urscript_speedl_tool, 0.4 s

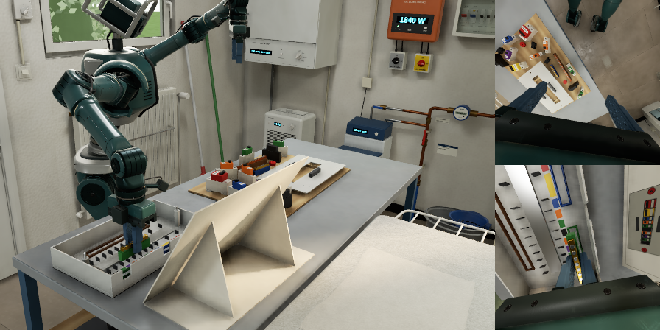R -248 553 952, 0 100 0, 84 0 -55, 13. L -33 204 1743, 0 100 0, -16 0 99, 110. Base. Camera 624, 1 34 94, 100 -4 0

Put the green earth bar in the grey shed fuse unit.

speedl(in_tool([0.000, -0.001, 0.056, 0.00, 0.00, 0.00]), a=5) # right
rq_move(238) # right
speedl(in_tool([0.000, 0.000, 0.000, 0.00, 0.00, 0.00]), a=5) # left
rq_move(0) # left
set_base([0.000, 0.000, 0.000])
